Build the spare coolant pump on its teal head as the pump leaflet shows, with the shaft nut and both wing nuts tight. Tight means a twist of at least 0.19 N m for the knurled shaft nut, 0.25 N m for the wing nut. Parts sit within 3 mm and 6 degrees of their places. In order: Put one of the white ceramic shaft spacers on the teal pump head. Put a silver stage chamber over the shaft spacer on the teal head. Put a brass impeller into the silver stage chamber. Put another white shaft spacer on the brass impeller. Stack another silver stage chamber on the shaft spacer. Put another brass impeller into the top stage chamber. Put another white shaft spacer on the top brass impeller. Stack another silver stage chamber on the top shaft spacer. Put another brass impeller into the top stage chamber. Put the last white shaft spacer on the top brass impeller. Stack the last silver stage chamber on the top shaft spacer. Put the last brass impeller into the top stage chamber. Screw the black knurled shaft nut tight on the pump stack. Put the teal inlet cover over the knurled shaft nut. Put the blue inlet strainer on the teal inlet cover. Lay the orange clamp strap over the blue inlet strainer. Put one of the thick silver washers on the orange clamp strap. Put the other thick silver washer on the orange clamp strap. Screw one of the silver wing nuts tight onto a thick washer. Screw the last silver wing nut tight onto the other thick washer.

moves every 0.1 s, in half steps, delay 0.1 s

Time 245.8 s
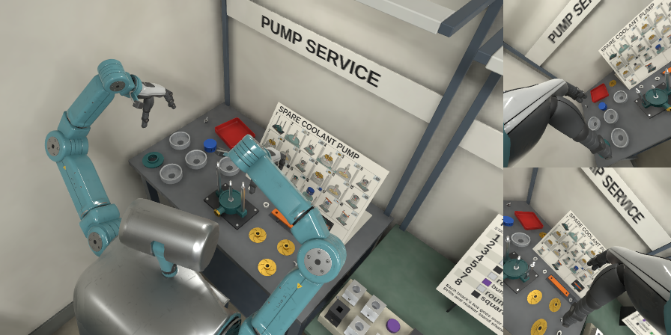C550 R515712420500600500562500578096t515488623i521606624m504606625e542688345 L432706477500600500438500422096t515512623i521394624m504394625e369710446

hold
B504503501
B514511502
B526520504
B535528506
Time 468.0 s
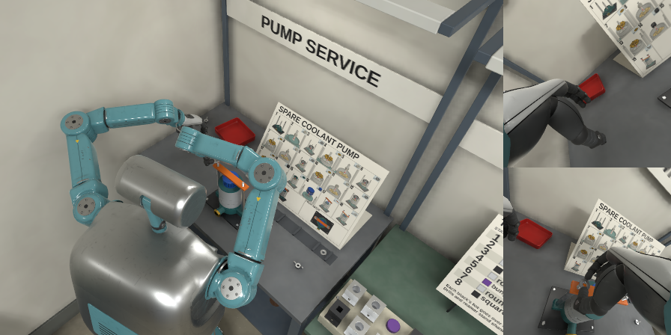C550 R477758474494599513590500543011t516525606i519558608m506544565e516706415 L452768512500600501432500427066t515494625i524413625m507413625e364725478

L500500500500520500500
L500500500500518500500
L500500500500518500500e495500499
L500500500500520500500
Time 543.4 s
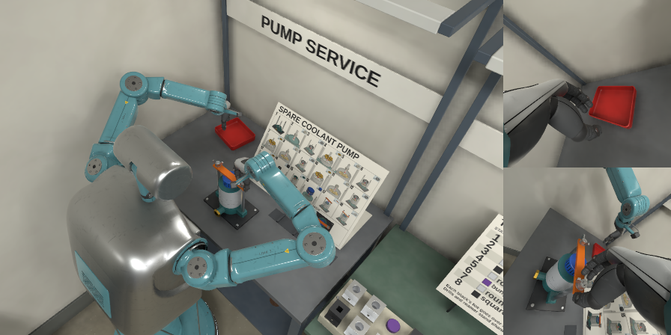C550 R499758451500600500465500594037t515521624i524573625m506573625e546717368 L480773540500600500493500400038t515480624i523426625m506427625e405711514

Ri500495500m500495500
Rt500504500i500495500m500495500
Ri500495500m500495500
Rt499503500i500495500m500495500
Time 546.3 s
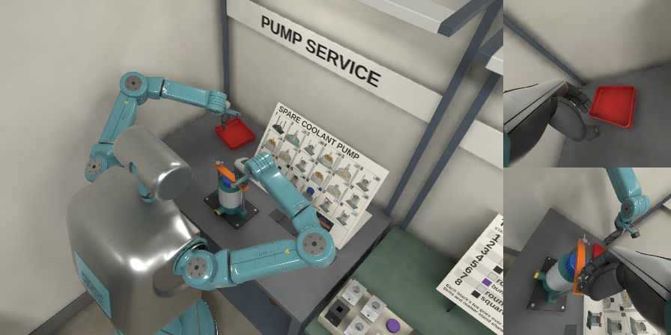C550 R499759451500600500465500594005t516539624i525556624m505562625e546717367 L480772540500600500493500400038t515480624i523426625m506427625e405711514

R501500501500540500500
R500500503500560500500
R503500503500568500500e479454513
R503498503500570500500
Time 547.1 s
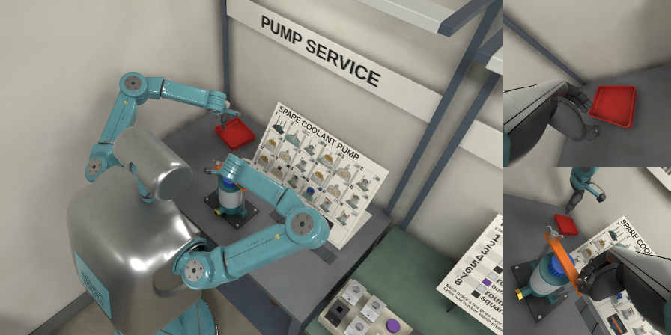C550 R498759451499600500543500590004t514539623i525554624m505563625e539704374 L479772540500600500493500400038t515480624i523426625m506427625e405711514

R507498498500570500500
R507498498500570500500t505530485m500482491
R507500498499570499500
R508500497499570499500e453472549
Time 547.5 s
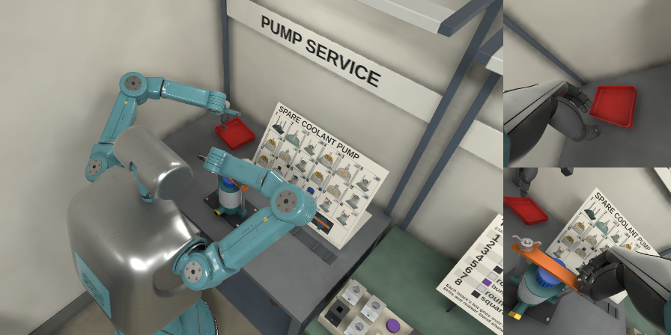C550 R498759452499600501580500559004t514539623i525554624m506563625e531696384 L479773541500600500493500400038t515480624i523426625m506427625e405711514

R508498497499570499500e454476545
R508498494499570499500e455482543
R508498494499570499500e461490540
R507500493499570499500e464494537
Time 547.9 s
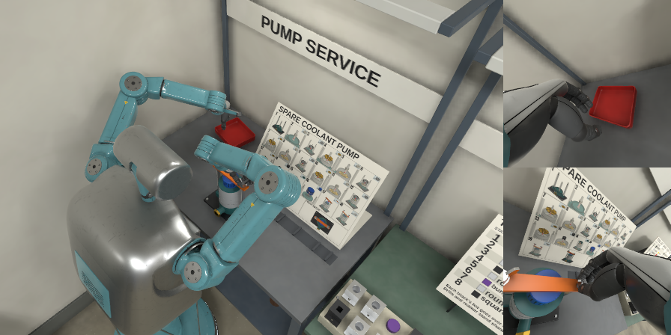C550 R498759452499600500599501515004t513539623i525553624m507563625e521691395 L479773541500600500493500400038t515480624i523426625m506427625e405711514

R508500491499570499500t507531484
R507498490499572499500
R505498489499572499500t510531484i496492496
R504498487499570499500
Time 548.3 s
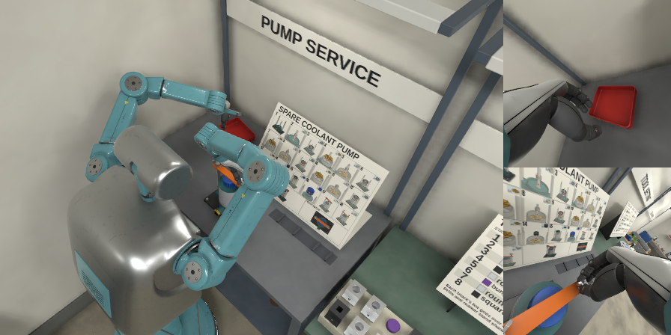C550 R498758453500600501594501465003t510539623i524549622m508564625e514691403 L479773541500600500493500400038t515480624i523426625m506427625e405711515

R504500487497570500500t513531484i498497499m497479489
R503500483497556500500t511531485i498494497m498482492e488504516
R500500483497530500500
hold
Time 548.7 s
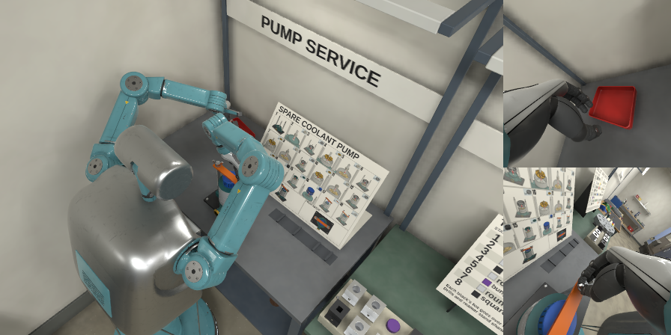C550 R499758454500600502572501431002t507539623i522547622m507564626e511693408 L480773541500600500493500400038t515480624i523426625m506427625e405711514

hold
R498500484497500500500t509524490i499496498m498486494
Rt503508497i500499499m499495498
Rt500499500i500501500m500501500
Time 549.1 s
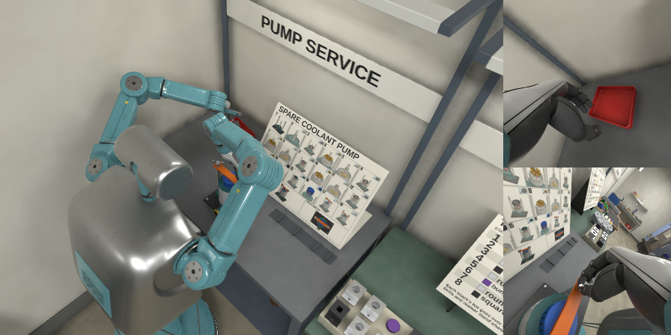C550 R499758454500600502571501430002t507539623i522547621m508564626e510693408 L480773541500600500493500400038t515480624i523426625m506427625e405711514

R498498484t500499500i500502500
R497488486497502500500t500499500i500504501m500502500
R495478485i501505501m500503500
R495470485t502494500i501510502m500506500
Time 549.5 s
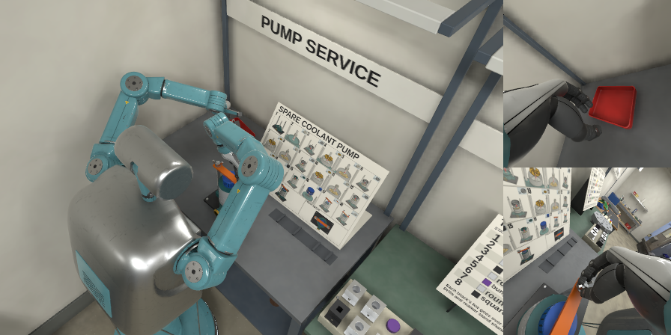C550 R499758453500600501571501429007t506535623i522548621m508566626e510693408 L480773541500600500493500400038t515480624i523426625m506427625e405711514

R494468486t505488501i502518503m499510500
R499482499t506486501i501520503m499511500
Rt506490501m499505500
Ri499508501m499500499
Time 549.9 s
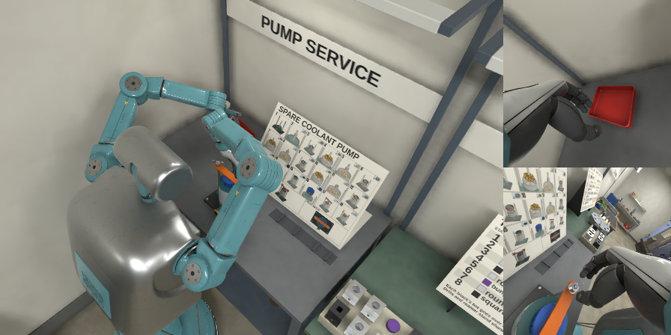C550 R499753451500600500570500429034t512523624i524568624m507577626e510691406 L480773540500600500493500400038t515480624i523426625m506427625e405711514

Rm499496500
Rt501500500
R504504490t501497500i500504500m500501500
R505508472
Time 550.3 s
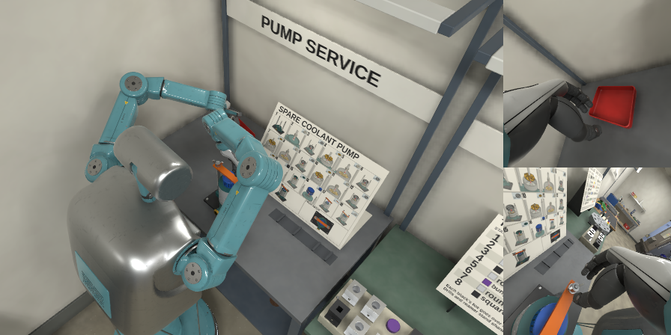C550 R499753451500600500570500429038t514520624i523573625m506574626e510691406 L480773540500600500493500400038t515480624i523426625m506427625e405711514

R507514467
R504520482t500498500
R506518503497494500500i500501500
R509510520497480500500
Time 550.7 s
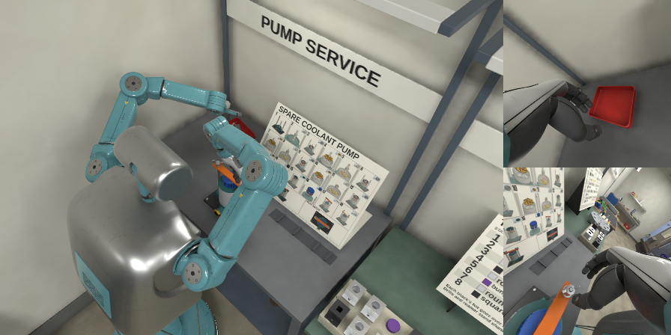C550 R500756447500600500571500429044t515517624i524576625m507577625e513691403 L480772540500600500493500400038t515480624i523426625m506427625e405711514

R516502524500470500500
R522500524501468501500e507502496
R526500519500468500500
R529500514500468500500
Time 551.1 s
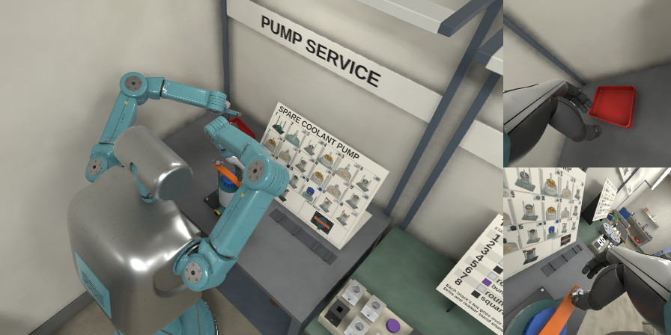C550 R504757451500600500584500445046t513516624i524577625m507577625e514692404 L480773540500600500493500400038t515480624i523426625m506427625e405711514

R531500508501468499500t503502500
R533500501501468499500t506506500
R530500495501468499500t509511500
R527500490501468499500t510517500
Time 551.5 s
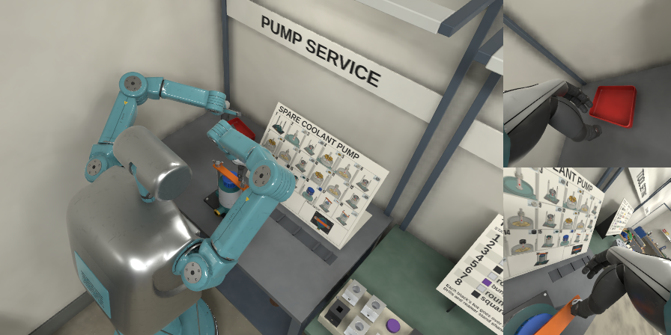C550 R508757452500600500595500468059t510502624i524577625m507577625e518692400 L479772540500600500493500400038t515480624i523426625m506427625e405711514

R524502484501470499500t509523500
R518502481500470500500t508526499
R508504483499470499500t504529498
R500504483500470497500t499532497e511494472
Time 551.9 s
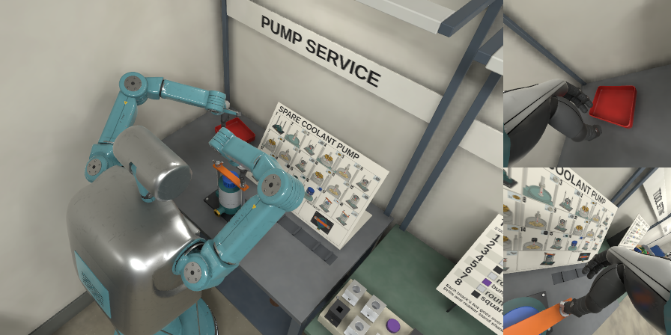C550 R510757450499600500600501491061t522501624i524577625m507577625e523692393 L479773541500600500493500400038t515480624i523426625m506427625e405711514

R493506485499468499500t497532496
R490506487497468497500t492531496
R486506492497468497500t489528496
R483506497497466497500t486524496
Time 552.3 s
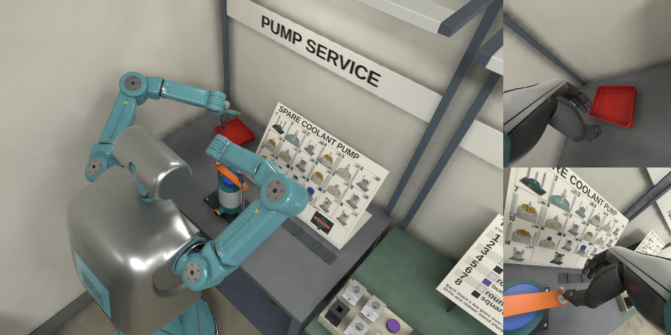C550 R507756449499600501599501514044t531518624i524577625m507577625e525692389 L479773541500600500493500400038t515480624i523426625m506427625e405711514

R482506505497466497500t484519496
R483506512497466497500t483513497
R488506519499466499500t484506498
R491506524499468499500t483502498
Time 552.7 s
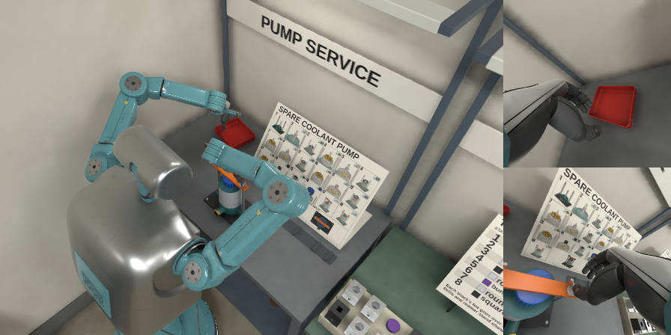C550 R502757452500600500593500537029t519533622i524577625m507577625e526693388 L479773540500600500493500400038t515480624i523426625m506427625e405711514

R495504531499468499500t488497499
R499504533500466500500t492494500
R498504523500474500500t496493501e508508497
R489504506500488500500t500495502e497496500
